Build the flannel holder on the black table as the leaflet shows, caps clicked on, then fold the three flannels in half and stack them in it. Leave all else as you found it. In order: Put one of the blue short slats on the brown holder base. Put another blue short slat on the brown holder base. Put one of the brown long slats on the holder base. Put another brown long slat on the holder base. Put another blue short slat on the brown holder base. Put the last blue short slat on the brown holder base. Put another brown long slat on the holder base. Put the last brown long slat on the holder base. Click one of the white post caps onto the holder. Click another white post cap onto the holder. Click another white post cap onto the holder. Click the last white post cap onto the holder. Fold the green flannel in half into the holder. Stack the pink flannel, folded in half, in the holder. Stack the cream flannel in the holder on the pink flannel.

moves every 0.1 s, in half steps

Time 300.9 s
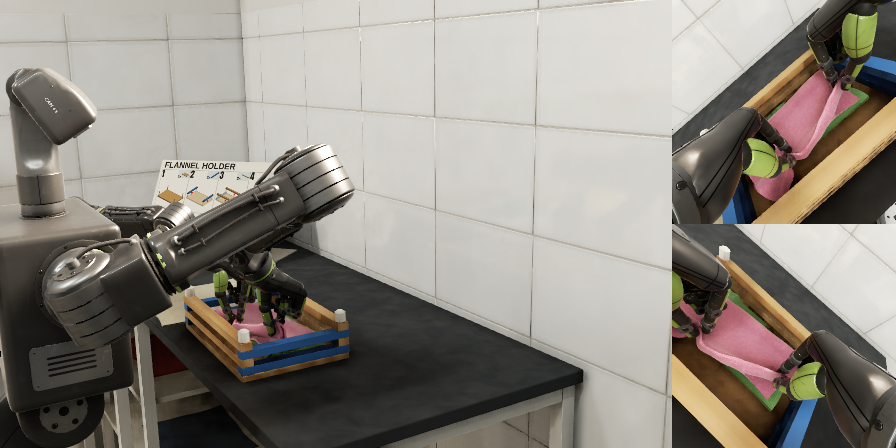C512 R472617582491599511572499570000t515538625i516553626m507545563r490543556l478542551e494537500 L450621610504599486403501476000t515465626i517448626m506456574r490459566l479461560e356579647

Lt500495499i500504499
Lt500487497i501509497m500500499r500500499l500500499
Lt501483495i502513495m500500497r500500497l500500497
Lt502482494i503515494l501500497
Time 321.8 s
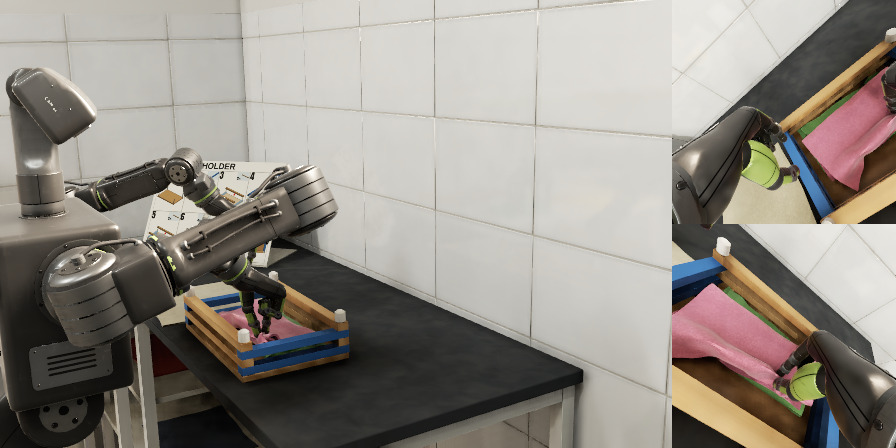C512 R464621591498600505584498555000t514537625i516553626m506545563r490543556l478542551e489546517 L447598636496600491407493464024t515480625i515426626m506457575r490460566l479461559e355571648

R499498497505492503500 L498514480495508497500t501489498i501510498m500500498r500499498l500500499
R500498496507492504500 L498520473493510496500t500496499i500504499m500500499r500499500l500500501
R500498496507492504500 L497524470492510498500t501490498i501509498m500500498r500500498l500500499
R501498498508490507500 L497528470494510499500t500500501i499500500m500500501r500500501l500500501
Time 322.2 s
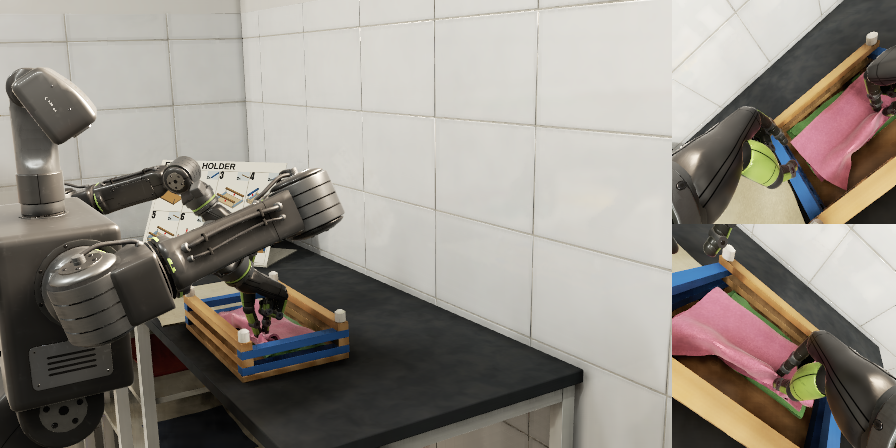C512 R464621591495599509580498560000t514537625i516553626m506545563r490543556l478542551e491547514 L447603631497599487404494471013t516473623i516433624m506457573r490459565l479461559e353572647

R501498498508490507500 L496530467495510497500t500493499i500507499m500500499r500500498l500500498
R502496497507492504500 L495532466495512497500t499502501i499498501m500500501r500500501l500500501
R500496496507492504500 L495534466495510497500t499505501i499496501m500500501
L493534465495506497500
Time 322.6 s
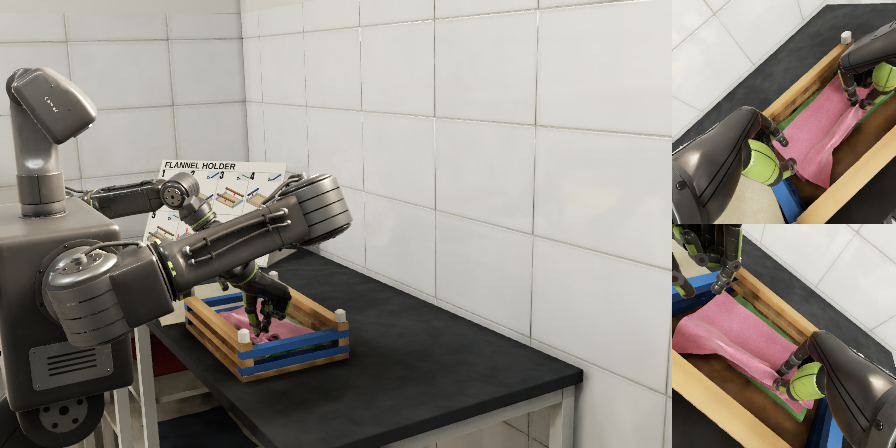C512 R464621591490599514576499565000t515537625i516553626m506545563r490543556l478542551e494549509 L446610625498599483402495479011t515471624i515434624m506457573r490460566l479461559e350573647

R501498498502498501500 L494532468
L493532473500500500500
L495532478
R499498497 L496530484
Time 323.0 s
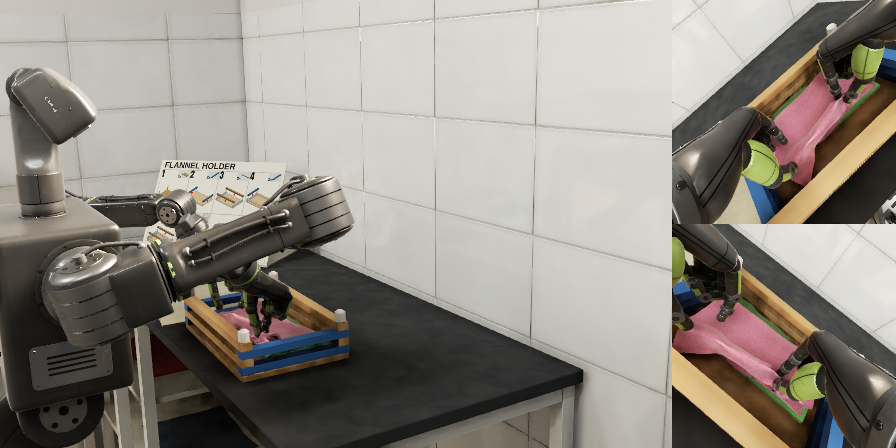C512 R464621591490598514575499566000t515537625i516553626m506545563r490543556l478542551e494549509 L445618619499598482402495480016t515475624i515431625m506457574r490460566l479461560e349574646

L497524489
L497512493
L498504496
hold
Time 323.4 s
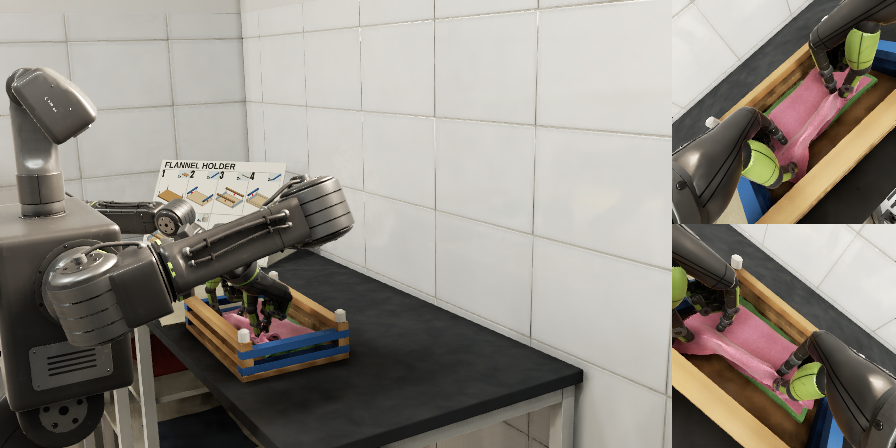C512 R464621591490598514576499565000t515537625i516553626m506545563r490543556l478542551e494549509 L445622618499598482402495480016t515475624i515431625m506457574r490460566l479461560e349575646

hold
Lt500494500i500503500
hold
Lt500494500i500503500
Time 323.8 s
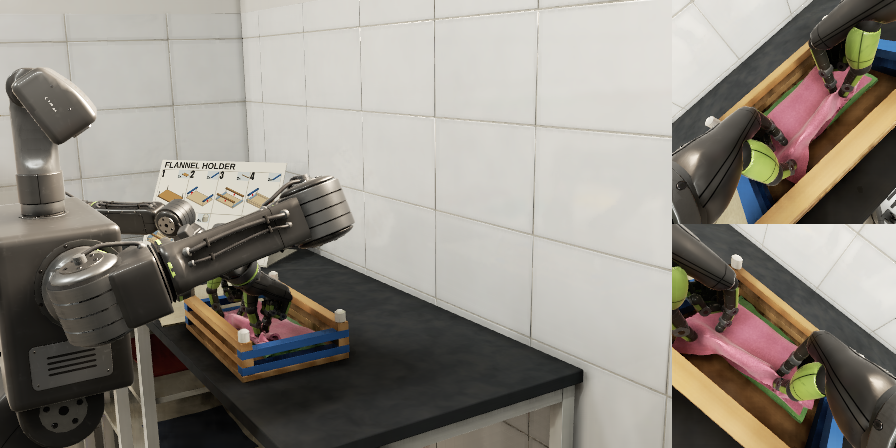C512 R464621591490598514576499565000t515537625i516553626m506545563r490543556l478542551e494549509 L445622618499598482402495480011t515471624i515433625m506457574r490460566l479461560e349575646

Lt500495500i500504500
Lt500496500
Lt500496500i500504500
Lt500496500i500504500
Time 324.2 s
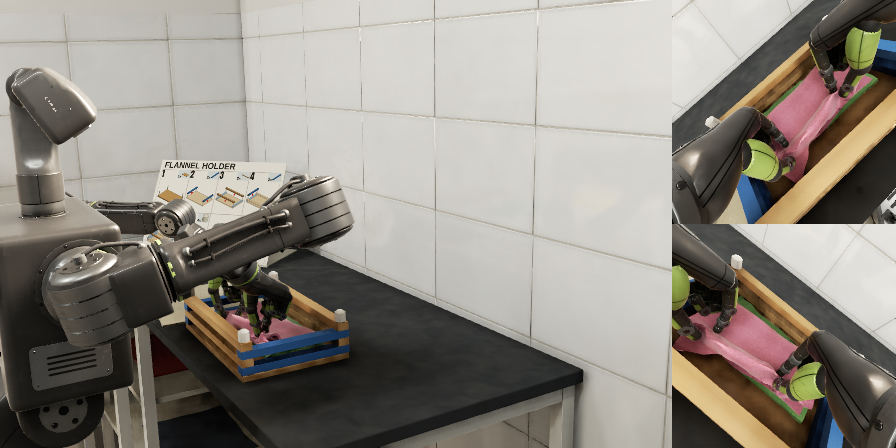C512 R464621591490598514576499565000t515537625i516553626m506545563r490543556l478542551e494549509 L445622618499598482402495480004t515466624i515437625m506457574r490460566l479461560e349575646

Lt500496500i500504500
Lt500495500i501505500
Lt500495500i501505500
Lt500495500i501505500
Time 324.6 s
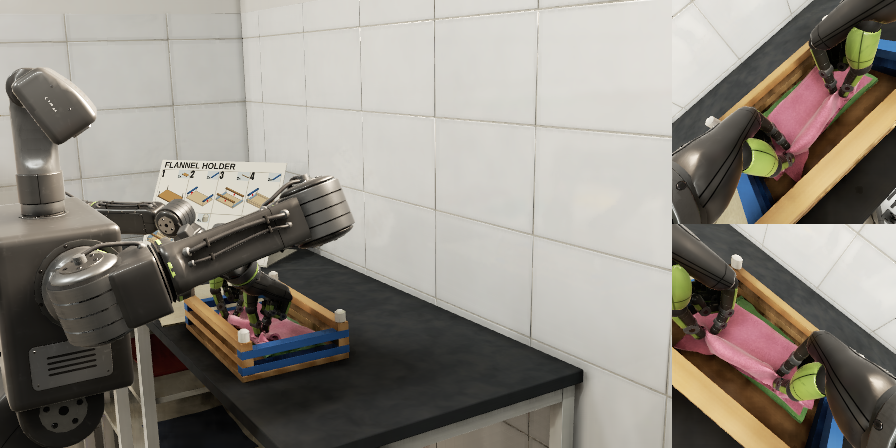C512 R464621591490598514576499565000t515537625i516553626m506545563r490543556l478542551e494549509 L445622618499598482402495480000t515461625i516441626m506457574r490460566l479461560e349575646

Lt500494500i500505500
Lt500493500i501506500
Lt500493499i501507499
Li501509498
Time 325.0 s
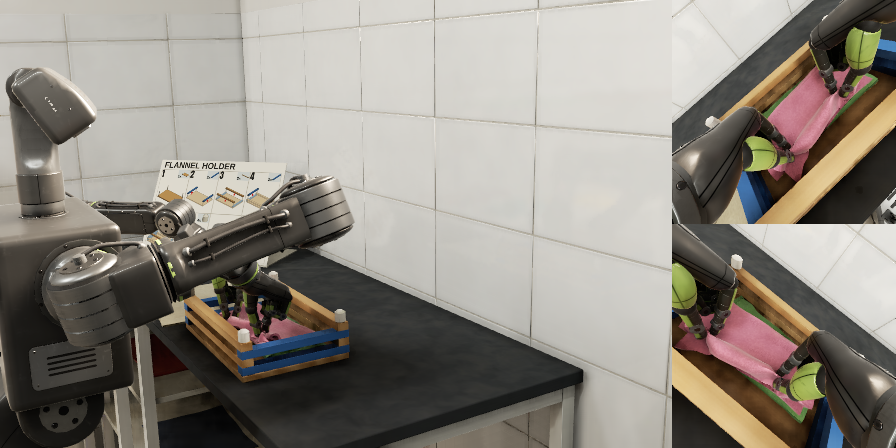C512 R464621591490598514576499565000t515537625i516553626m506545563r490543556l478542551e494549509 L445622618499598482402495480000t515460626i516443627m506457574r490460566l479461560e349575646

Lt500490497
Lt501486496i502512496m500500498r500500498l500500498
R499496497 L499496497t501484495i502514495m500500497r500500497l501500497
R499494497 L501492498m500500497
R499492497 L503490499m500500497r500500497l501499497
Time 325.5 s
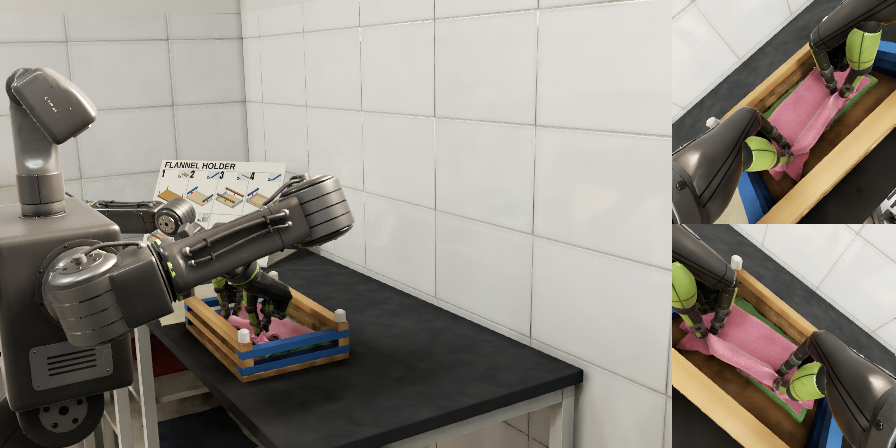C512 R464620591489598514576499565000t515537625i516553626m506545563r490543556l478542551e494549509 L445621618499598482402495480000t515458626i516442627m506457571r490460563l479461557e349575646

R499490497 L502488501m500500497r500500497
R501488498 L503486499m500500497l500500498
R502482501 L504482500m500500497r500500497l500500498
R503478502 L508478502m500500497l500500498
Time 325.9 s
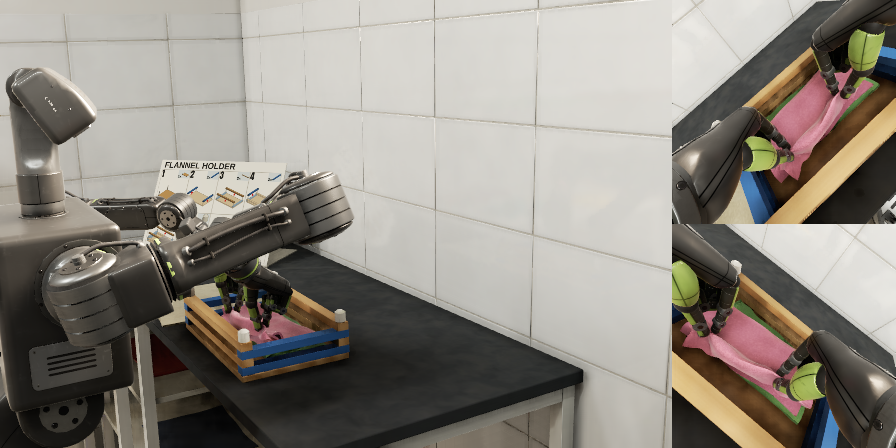C512 R465617591490598514576498566000t515537625i516553626m506545563r490543556l478542551e494547508 L446618619499598482402495480000t515458626i516442627m506457567r491460560l479460554e350575646

R504478500 L511476504m500500497r500499497l500499498
R506478501 L514474504m500500497l500499498
R508476502 L515474507
R511476504 L516474508m500499498r499499499l500499499
